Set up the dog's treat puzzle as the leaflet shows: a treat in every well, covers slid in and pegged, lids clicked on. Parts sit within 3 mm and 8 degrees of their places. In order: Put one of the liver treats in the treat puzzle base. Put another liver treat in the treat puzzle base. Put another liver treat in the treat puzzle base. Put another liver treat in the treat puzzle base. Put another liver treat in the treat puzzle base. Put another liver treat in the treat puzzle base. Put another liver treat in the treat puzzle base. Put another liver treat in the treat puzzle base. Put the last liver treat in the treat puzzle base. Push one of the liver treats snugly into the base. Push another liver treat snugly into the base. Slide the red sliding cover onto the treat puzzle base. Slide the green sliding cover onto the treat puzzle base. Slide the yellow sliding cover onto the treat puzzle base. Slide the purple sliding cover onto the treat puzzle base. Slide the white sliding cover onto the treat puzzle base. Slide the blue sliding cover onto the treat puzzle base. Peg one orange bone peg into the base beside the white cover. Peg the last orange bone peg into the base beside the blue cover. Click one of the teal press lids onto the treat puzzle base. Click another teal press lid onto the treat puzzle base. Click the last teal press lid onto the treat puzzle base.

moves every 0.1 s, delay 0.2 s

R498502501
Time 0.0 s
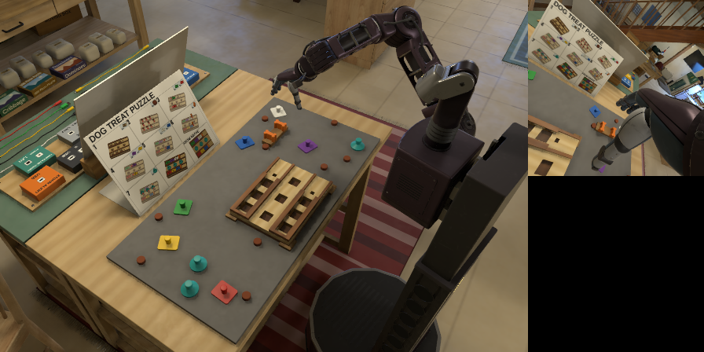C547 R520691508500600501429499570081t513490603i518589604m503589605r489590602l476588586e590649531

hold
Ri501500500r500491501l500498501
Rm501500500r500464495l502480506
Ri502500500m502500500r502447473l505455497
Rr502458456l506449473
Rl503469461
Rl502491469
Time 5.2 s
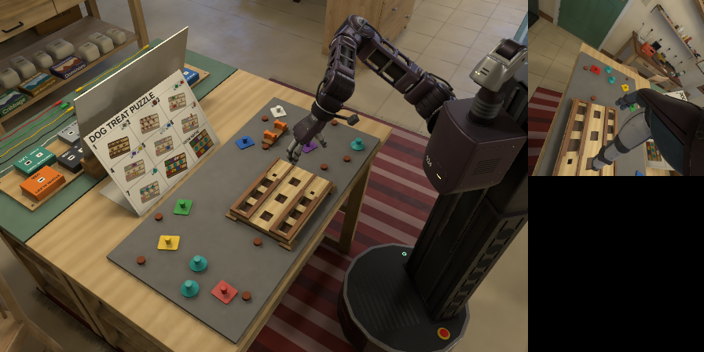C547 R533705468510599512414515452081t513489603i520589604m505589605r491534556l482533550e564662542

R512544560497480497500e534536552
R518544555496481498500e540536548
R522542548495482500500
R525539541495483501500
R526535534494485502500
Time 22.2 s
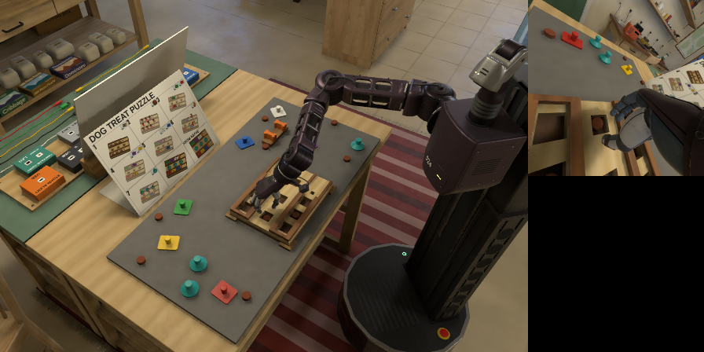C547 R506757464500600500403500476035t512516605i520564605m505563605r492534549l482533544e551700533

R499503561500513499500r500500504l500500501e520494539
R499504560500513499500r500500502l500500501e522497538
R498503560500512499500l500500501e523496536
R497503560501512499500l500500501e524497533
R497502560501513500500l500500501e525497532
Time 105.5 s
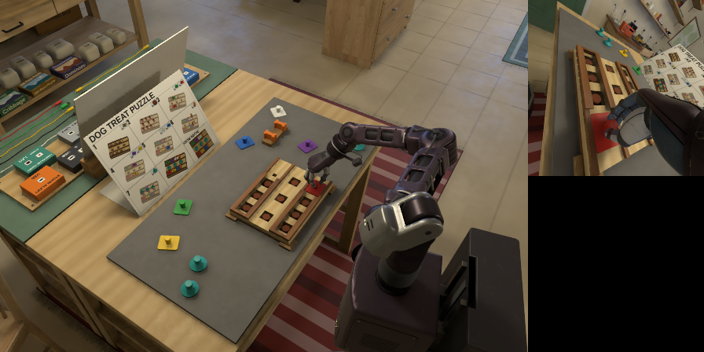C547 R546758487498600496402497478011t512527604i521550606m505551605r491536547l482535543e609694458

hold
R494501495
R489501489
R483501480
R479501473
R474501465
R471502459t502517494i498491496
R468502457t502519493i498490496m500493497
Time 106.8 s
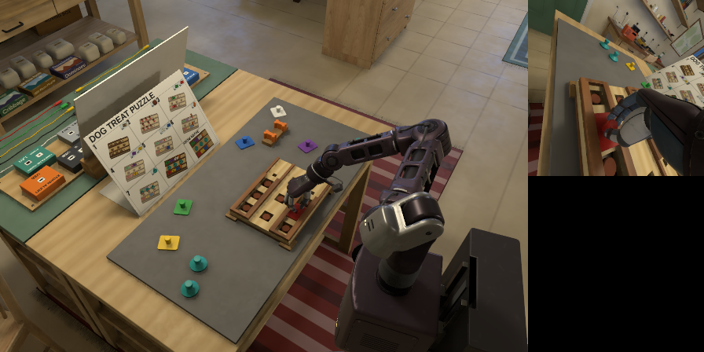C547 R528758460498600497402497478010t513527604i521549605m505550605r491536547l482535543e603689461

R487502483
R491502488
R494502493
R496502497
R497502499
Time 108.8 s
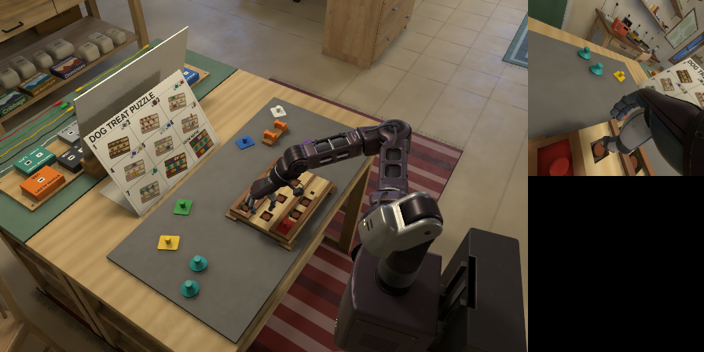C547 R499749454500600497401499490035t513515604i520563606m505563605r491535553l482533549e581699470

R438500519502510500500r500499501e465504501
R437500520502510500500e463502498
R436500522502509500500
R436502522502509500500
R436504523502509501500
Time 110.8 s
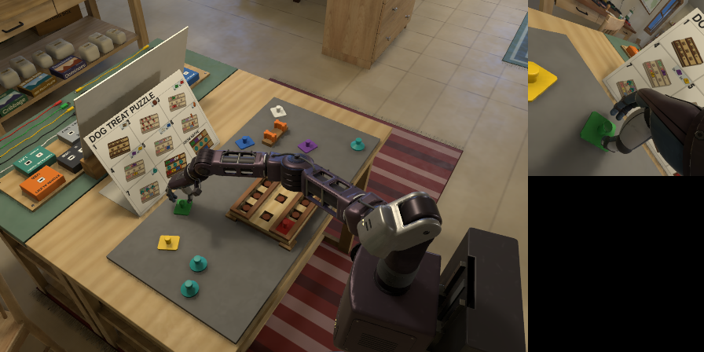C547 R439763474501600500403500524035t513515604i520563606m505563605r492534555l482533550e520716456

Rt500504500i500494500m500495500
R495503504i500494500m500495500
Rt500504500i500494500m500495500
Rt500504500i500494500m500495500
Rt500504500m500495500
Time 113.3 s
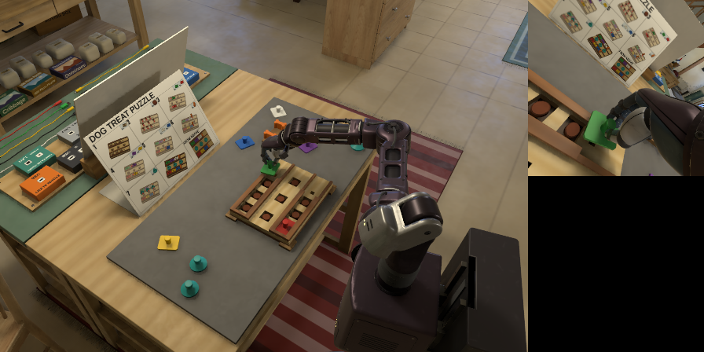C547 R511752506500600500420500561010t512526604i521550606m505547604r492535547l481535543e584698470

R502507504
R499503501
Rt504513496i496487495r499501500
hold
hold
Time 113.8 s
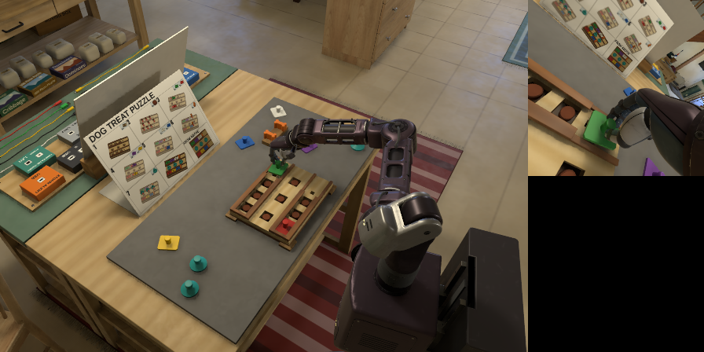C547 R516755508500600500422501563010t512526604i521550606m505547604r492535547l481535543e587696469

hold
hold
R499501502t502513496m500500501
hold
hold
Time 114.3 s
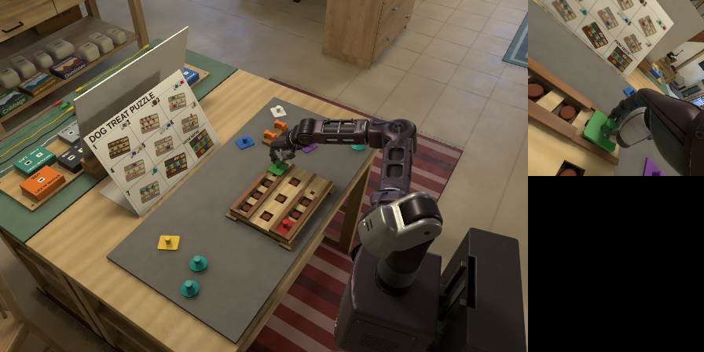C547 R516755508500600500422501563010t514526604i519551606m505546603r491536547l481535543e587696469

hold
R499500503497499498500
R499501504495498496500
R498503504496499496500
R497506502
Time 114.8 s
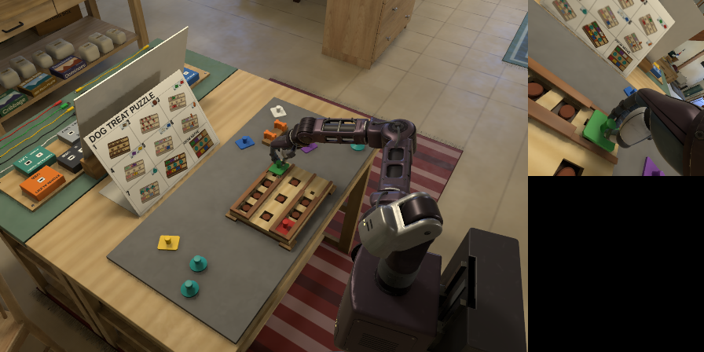C547 R517755508502600497422503562010t513526604i519551606m505547604r491536547l481535543e587696469

R496505501500500500500t501513496m500499499
R495504501501500502500
R497505500505500507500
R500507498508500511500
R501506497506499509500t502515495i499487495
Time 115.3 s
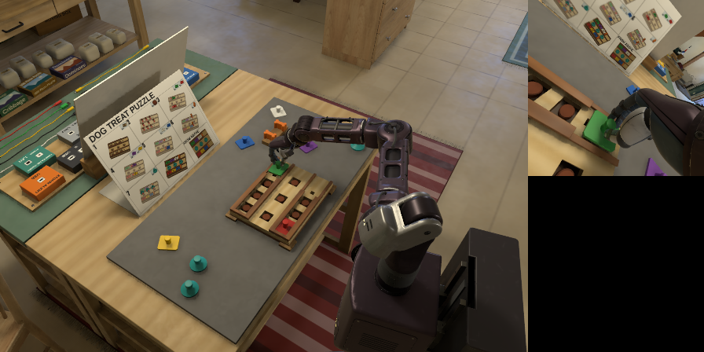C547 R516757509503600496422505562010t513525604i519550606m505546604r491536547l481535543e585698469

R499503497t502517494i499486495
R497502498t502515495i498487495
hold
Rt502516494i496486494m500498499
Rt502517494
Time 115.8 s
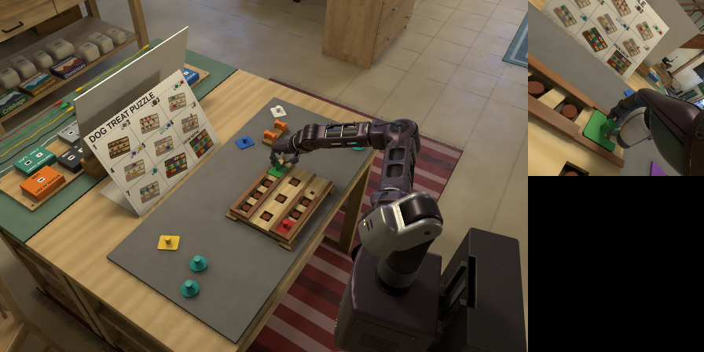C547 R516758507493600502421493561010t513526604i521550606m505546604r491536547l481535543e589696468

Ri497485494
R496501498
R492501493t501514496i498487495m500500501
R487501485t501513496
R482502478t502514496m500499500
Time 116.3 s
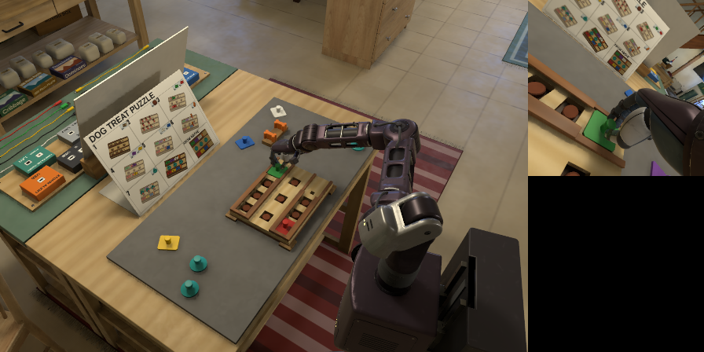C547 R516758507493600502421493561010t513526604i520550606m505546604r491536547l481535543e588696468

R477502470t502517495i496486495m500498499
R473501464t502519493i496485494m500497498
R470501459t503520493
R468501457i497484493
R468501457m500498499
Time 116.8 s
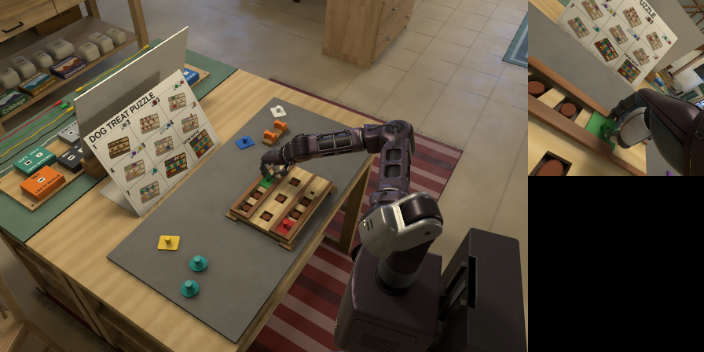C547 R507758493493600502421493561010t512526604i520550606m505546604r491536547l481535543e586697469

R471501461
R475502466
R481502473
R485502480
R489502486
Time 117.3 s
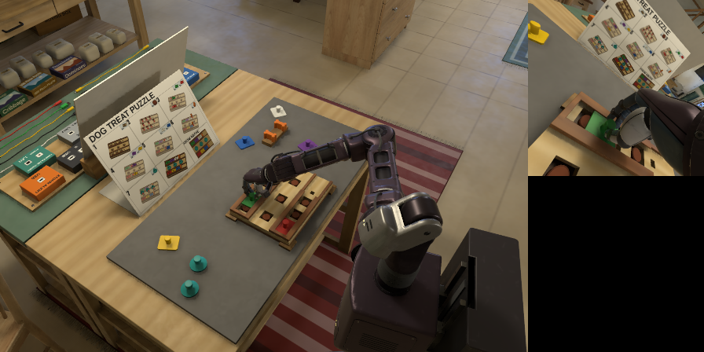C547 R494758474493600502421493561009t512526604i521550606m505546604r491536547l481535543e575703471

R492502491
hold
hold
hold
R496502498e517487500
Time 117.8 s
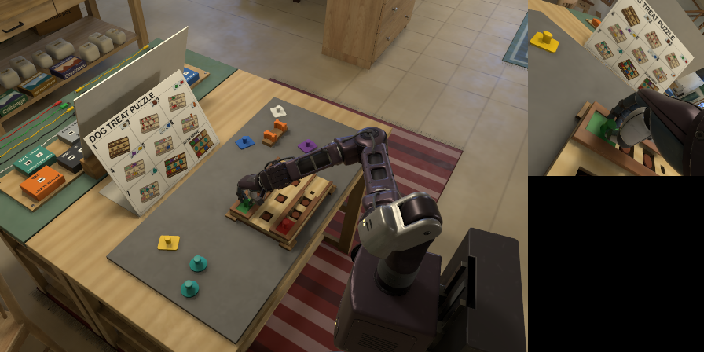C547 R491758468493600502421493561009t512526604i521550606m505546604r491536547l481535543e571706471

R494502496
hold
R494503498500500500500
R495503498
R495503498
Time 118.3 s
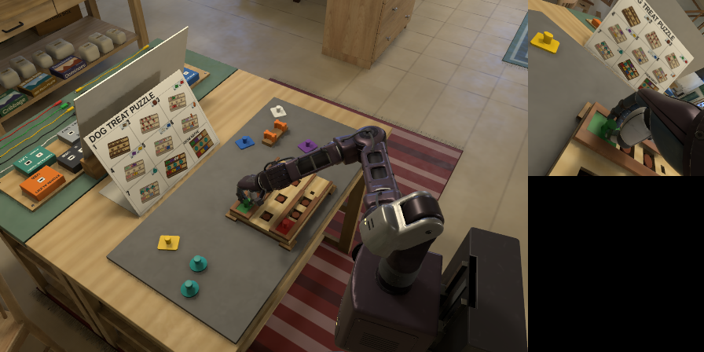C547 R491758468493600502422493562009t512526604i521550606m505546604r491536547l481535543e570705472

hold
Rt502510497i498492497m500499500
R495502498t501500500i500499500m500499500
Rt500498500i500502500m500502500
R496502498t500497500i500504500m500504500
R495498498t501491500i500513500m500512500r500500501l500500501
R494490498t502489500i500512500m500515500r500500503l500500503
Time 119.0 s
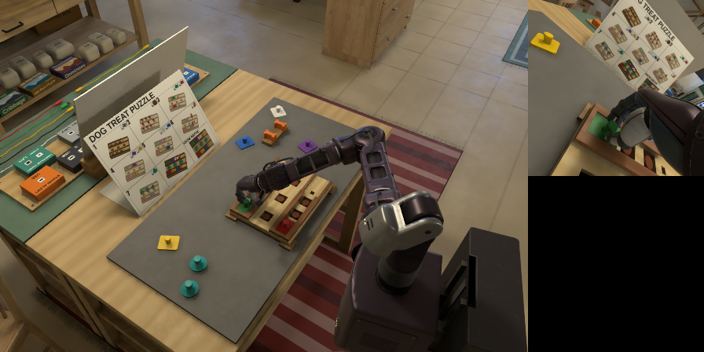C547 R490758467493600502422493562014t510523604i520550606m505549604r491536547l481535543e569705472

R485487495500500499500t502494500r500499503l500499503
R472490489499500498500t501499500m501505501r500498505l501498504
R459496483r500499503l501499503
R451499479500500498500t500502500r500501503
R448501477t500501500m500499500r500500502l500500501e462503495
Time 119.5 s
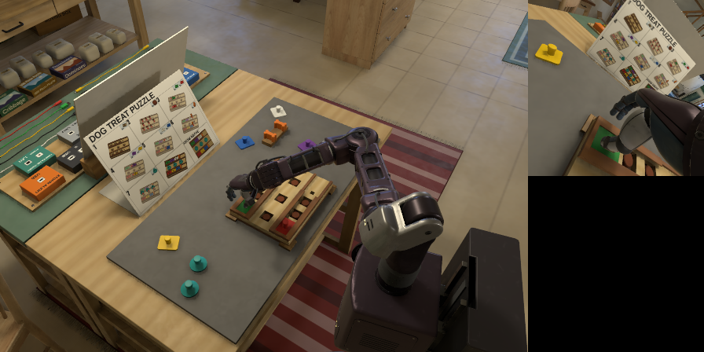C547 R483754464495600501421495561036t512514604i520563606m505564605r491534552l481533547e564706472

R448500475500501499500l500500501e462500493
R448500474499501499500e462494491
R448500473499500498500r500500501l501500501e460486488
R447501475r500500501e459480485
R446503477500500499500e461482482
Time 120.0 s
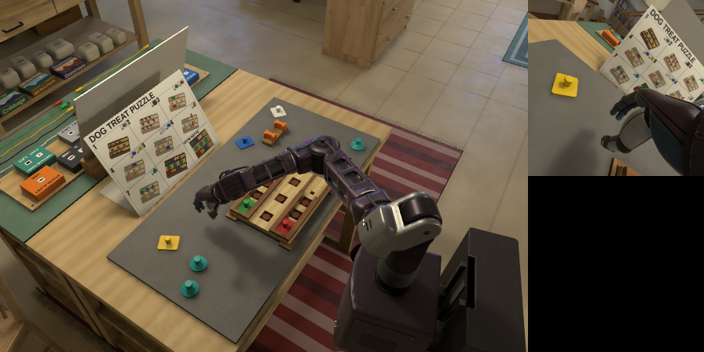C547 R459753452497600500422498562035t513516604i520563606m506563605r491534554l482533549e538710467

R448506478500500499500l500499501
R451511478500500499500
R461515482500500499500
R474519489
R487516496
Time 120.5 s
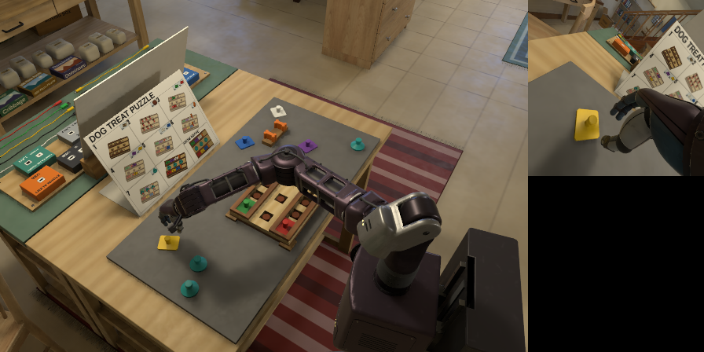C547 R436755440500600500422500562035t513516604i520563606m506563605r491534555l482532550e514706453

R494511500
hold
hold
hold
R496507500
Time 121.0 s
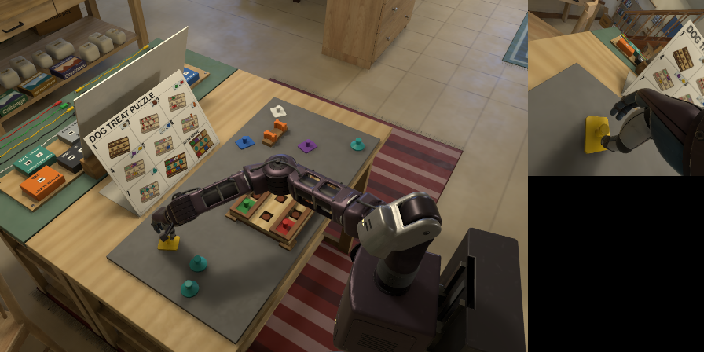C547 R432760439500600500422500562035t513516604i520563606m506563605r491534555l482532550e509710448

R496511501
R496514500
R496514500t500505500i500493499m500495500
R497511500
R497508500i500494500m500495500
Rt500504500i500496500m500495500
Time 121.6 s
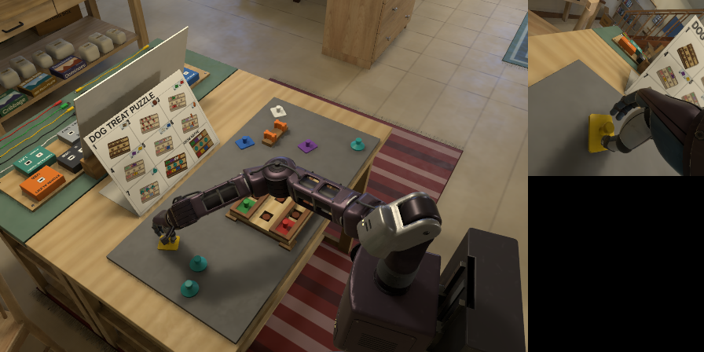C547 R432763439500600500422500562033t513517604i520562606m505562605r491534555l482532550e509712447

Rt500504500i500496500m500495500
Rt500504500i500495500m500495500
Rt500504500i500495500m500495500
Rt500504500i499495500m500495500
R496500501t500501500i499499500m500498500
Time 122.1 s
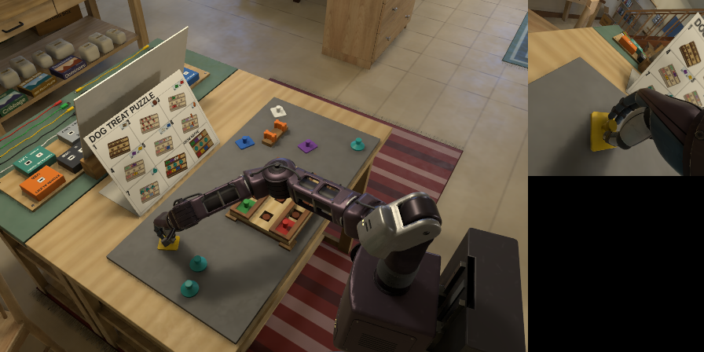C547 R433765438500600500422500562017t513523604i520553605m505553605r491534555l482532550e509713447

R497490501500498499500t501508498i499496499m500497499r500500499l500500499
R499478502500495499500t501516495i499493497m499494497r500500497l501500498
R508465505499492500500t502521492i498490496m499492495e527472530
R519460510499489500500l501501498
R534467517500488500500t502520493i498488496m500491496r500500498l501500498
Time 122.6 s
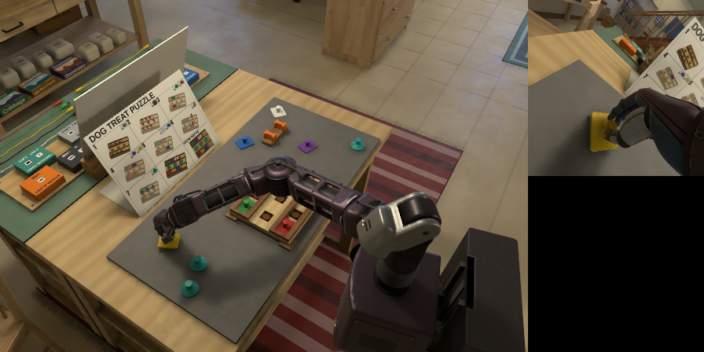C547 R433761439500600500420500560012t513526604i520550606m505550605r491534554l482532549e510710449

R544480521500487499500r500500498l501500498
R551493523500487499500r500500498l500500498
R553498523500486499500
R554502523499486499500r500500498l500500498
R554502524499487499500
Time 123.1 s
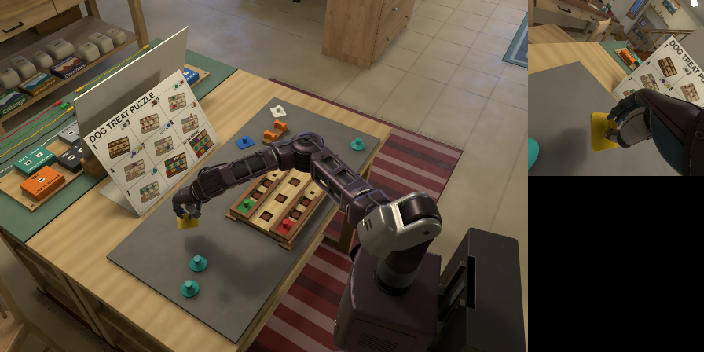C547 R451747447499600500410499543010t512527604i521550606m505550605r491534551l483533546e529703464

R554502524499487499500
R553501524500487499500r500501498l500501499
R553501524500486499500
R553502524500486499500
R552502524499487499500
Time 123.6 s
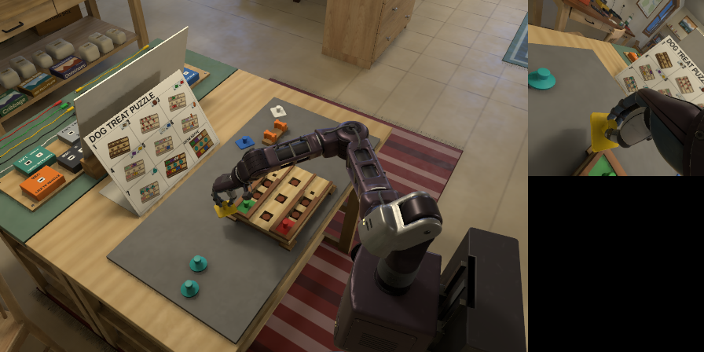C547 R478747458500600500403500522010t512527604i521550606m505550605r492534549l482533544e559701472

R551502524499487500500
R552502525499487500500e573491480
R554502526500487500500e570494476
R555501525500487499500
R555501523500487499500
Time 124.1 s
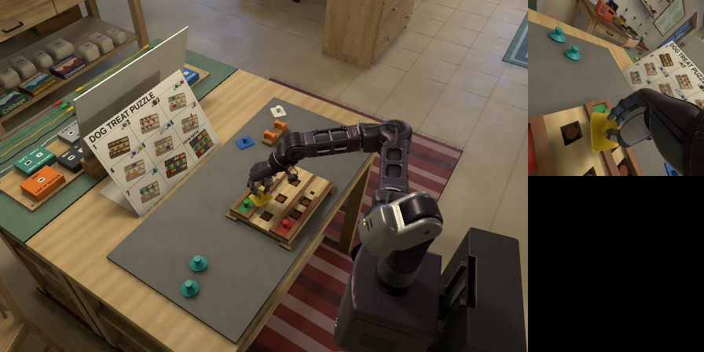C547 R504747470500600500400500500010t512527604i521550606m505549605r492535548l482534544e586697469

R554503523500487499500
R555504524500486500500
R553507524500487500500
R548511521500487499500e533509475
R533516515500490499500t504519493i497488495r500501499l500501499
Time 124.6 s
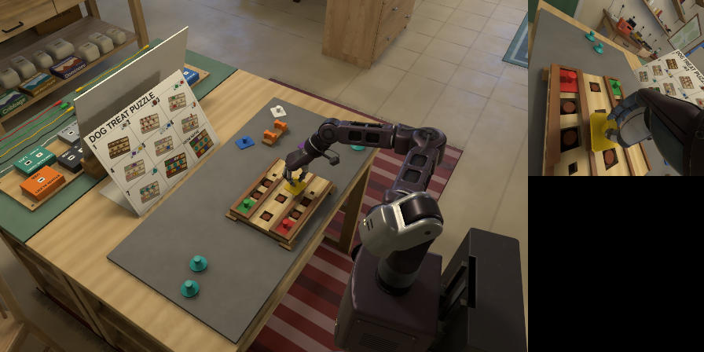C547 R531748481500600501402500478010t512527604i521550606m505549605r492535548l482534544e605696461

R518519509500493499500
R506515505t503517494i498489496m499493497
R501509502500499499500t502514496i498491497m500495498
hold
Ri498490496
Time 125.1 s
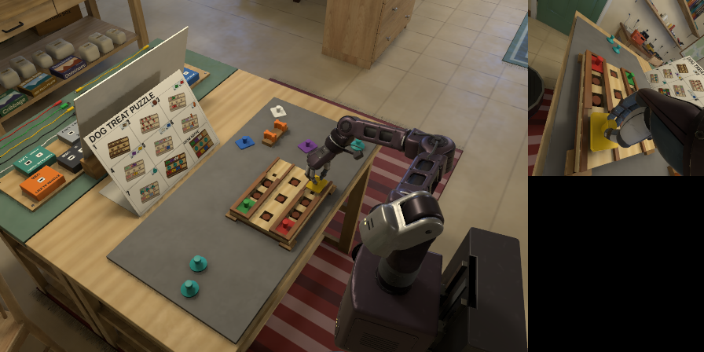C547 R546754488500600500407500464010t513527604i520550605m505549605r492536547l482535543e609699458

Rt502515495
hold
hold
R497500502495499495500
R495500503491499491500
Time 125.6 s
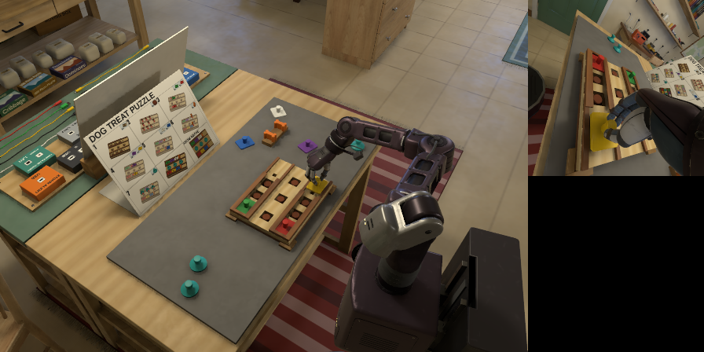C547 R546755488500600500407500464011t513526604i521550605m506549605r492536547l482535543e609699458

R495503502492499492500
R497506501496500496500
R497506501
R496505501501500502500
R497505499505500507500
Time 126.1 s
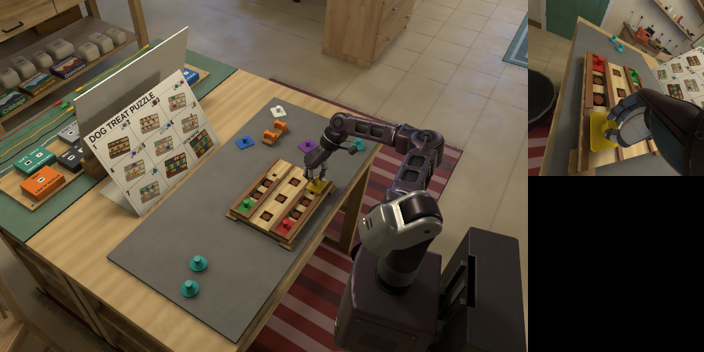C547 R545755489509599491407505463011t513526604i521550605m506549605r492536547l482535543e603699461

R500506497508500511500
R502505497506500509500
R500504498t502516495
Rt502517494i497490496
R497502500500500500500m499494497
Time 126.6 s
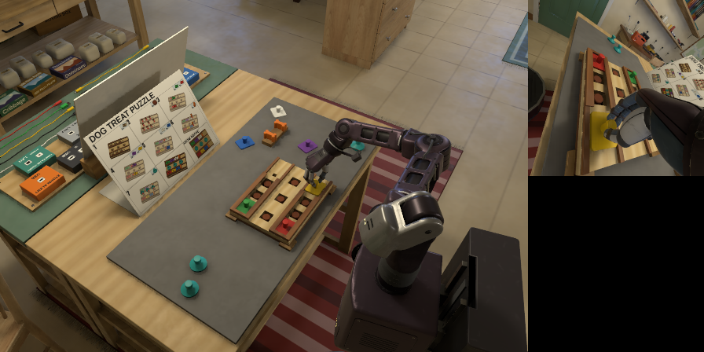C547 R545757488498600499407498463011t513526604i521550605m506549605r492536547l482535543e608700459

Ri497489496
Rt502519493i497488496m499493497
Rt502520492m500493497
R496501497i498487495
R492501491
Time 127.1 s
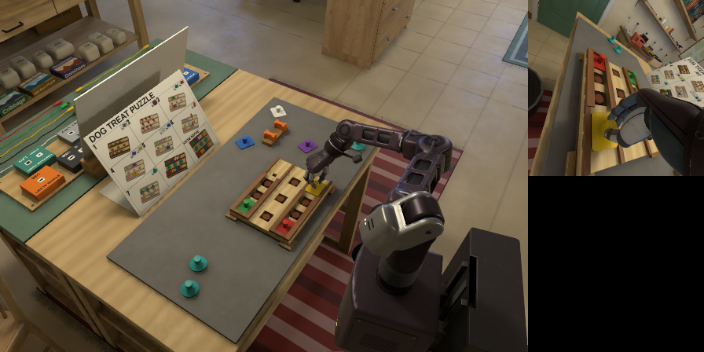C547 R545758488497600499407497463010t513527604i520550606m505549605r492536547l482535543e608700458

R485502481
R479503471
R473503463
R469503459
R470503460
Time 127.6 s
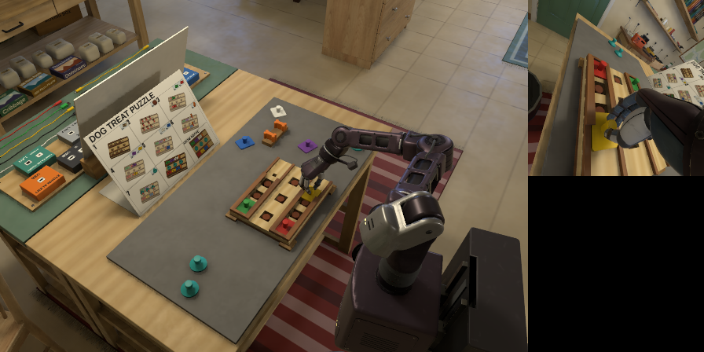C547 R540758479497600499407497463010t513527604i521549605m505549605r492536547l482535543e609699458

R475503466
R482502475
R487502483
R492502490
R495502495
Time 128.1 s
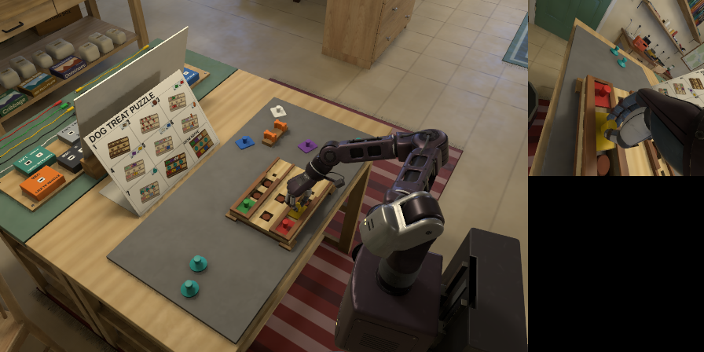C547 R529758463497600499407497463010t513526604i521549605m505548604r492536547l482535543e605697460

hold
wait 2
Rt501511497i498494498m500497499
R499501500t500499500i500499500m500499500
Rt500498500i500502500m500502500
R499500500t500496500i500504500m500504500
